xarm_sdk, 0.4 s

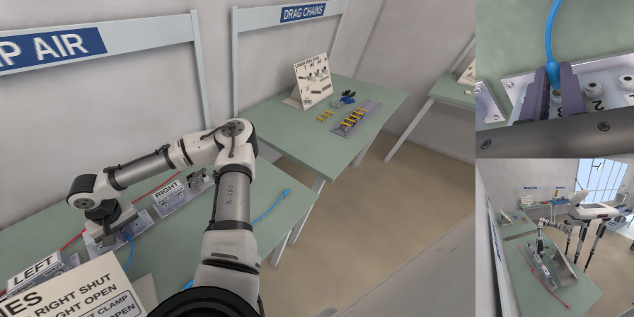R 627 166 61, -1 0 -100, -32 95 0, 12. Base. Head -25 43. Camera 244 -35 634, 66 -31 -68, -43 -90 0
arm.set_servo_cartesian([626.7, 165.6, 61.0, 179.8, -0.3, -161.5])
arm.set_gripper_position(96)
base.move(0.0, 0.0, 0.0)
head.move(-25.3, 43.2)

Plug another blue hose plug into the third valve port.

arm.set_servo_cartesian([641.9, 168.9, 60.2, 180.0, 0.0, -161.7])
arm.set_gripper_position(4)
base.move(0.0, -0.1, 0.0)
